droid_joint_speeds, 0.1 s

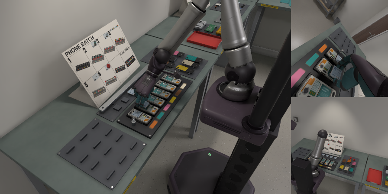R joints 16 30 32 125 60 22 -138, 405 184 34, 20 0 -98, 0 100 0, 32, tips 15 23 124, 24 70 126, 6 70 125, -10 42 56, -22 42 51. Torso joints 680. Camera 5 819 737, 39 -64 -67, -85 -52 0

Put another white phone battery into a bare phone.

[0.00, 0.00, 0.00, 0.00, 0.00, 0.00, 0.00, 0.82, 0.000, 0.000, 0.000, 0.000, 0.000, 0.000, 0.000, 0.000, 0.000, 0.000, 0.000, 0.000, 0.000, 0.000, 0.000, 0.000]
